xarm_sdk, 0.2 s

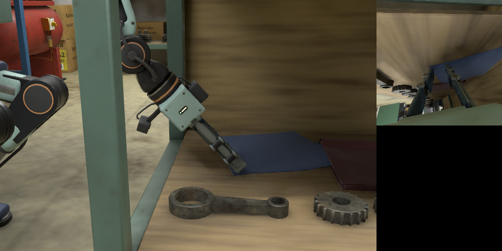R 667 -101 307, 65 17 -74, -27 96 -1, 34. Camera 676 -875 601, -12 95 -28, 99 12 -1
arm.set_servo_cartesian([667.4, -101.2, 306.9, -179.2, 42.1, -163.9])
arm.set_gripper_position(210)

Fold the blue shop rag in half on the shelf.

arm.set_servo_cartesian([667.4, -101.2, 302.7, -179.2, 42.1, -163.9])
